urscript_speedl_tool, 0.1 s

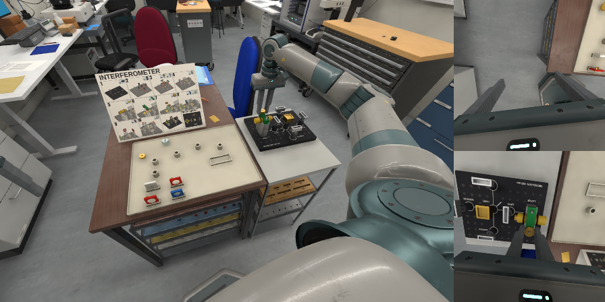R 161 468 670, -1 100 1, -97 -1 -24, 24. L -541 401 191, 0 100 0, 87 0 50, 128. Camera 1338, 0 74 67, 100 0 0

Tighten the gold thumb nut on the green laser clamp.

speedl(in_tool([0.001, 0.001, 0.000, 0.09, -0.05, 0.12]), a=5) # right
rq_move(254) # right
speedl(in_tool([0.000, 0.000, 0.000, 0.00, 0.00, 0.00]), a=5) # left
rq_move(0) # left
